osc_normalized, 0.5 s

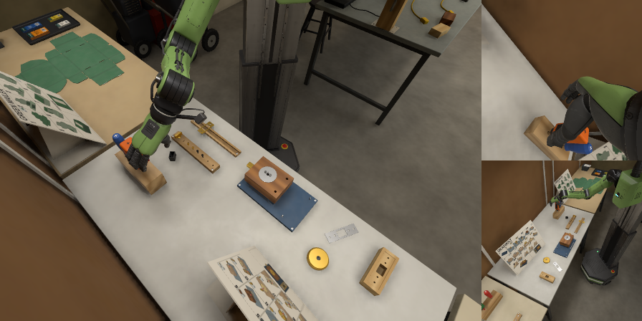R 485 -458 230, -20 -20 -96, 73 -69 -1, 80, tips 15 -1 125, 21 94 125, 4 94 125, -13 95 122. Base. Camera 901 -270 806, -54 8 -84, 13 99 1

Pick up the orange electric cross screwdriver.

[-0.038, -0.220, -0.016, -0.022, 0.016, -0.161, -0.67, 0.000, 0.000, 0.000, 0.000, 0.000, 0.000, 0.000, 0.000, 0.000, 0.000, 0.000, 0.000, 0.000, 0.000, 0.000]
